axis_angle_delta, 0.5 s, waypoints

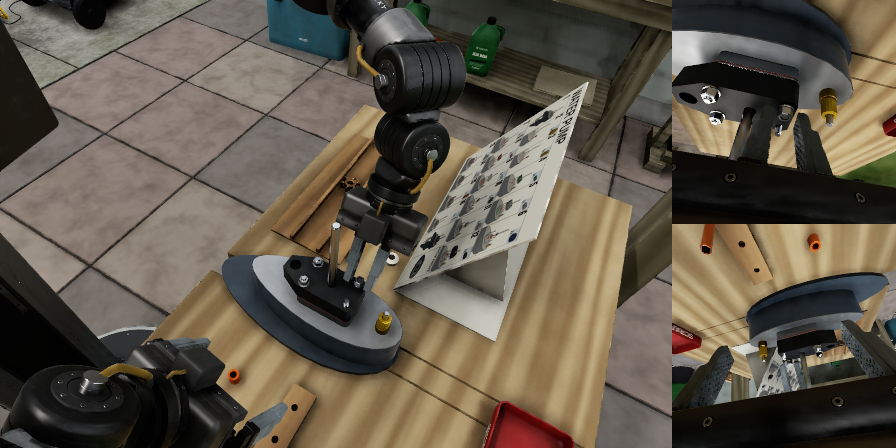R 466 -7 992, 17 56 -81, -96 29 0, 110. L 551 200 948, -8 -46 -88, 98 -18 0, 22. Base. Camera 602 -128 1468, -18 61 -77, 94 34 5

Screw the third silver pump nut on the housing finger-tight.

right position: 0.0 0.0 0.0
left position: -0.1 0.0 0.0; rotation: -0.22 -0.24 0.95 0.2; gripper: 0.0
base: 0.0 0.0 0.0
